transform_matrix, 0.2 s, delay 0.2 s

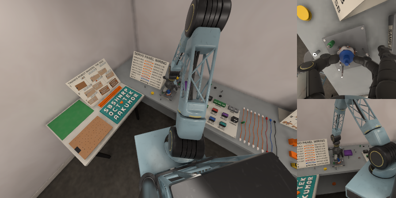R 590 -173 50, 0 0 -100, 39 -92 0, 37, tips 0 -31 158, 30 100 174, 0 29 160, -30 94 176. Base. Camera 9 186 872, 54 -13 -83, -24 -97 0
matrix: 0.921 0.389 0.002 0.590 0.389 -0.921 0.000 -0.173 0.002 0.001 -1.000 0.050; gripper: 0.037; thumb: 0.000 -0.031 0.158; index: 0.030 0.100 0.174; middle: 0.000 0.029 0.160; ring: -0.030 0.094 0.176
base: 0.000 0.000 0.000

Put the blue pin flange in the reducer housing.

matrix: 0.921 0.390 0.004 0.590 0.390 -0.921 -0.002 -0.173 0.002 0.004 -1.000 0.049; gripper: 0.039; thumb: 0.000 -0.032 0.158; index: 0.030 0.101 0.174; middle: 0.000 0.030 0.160
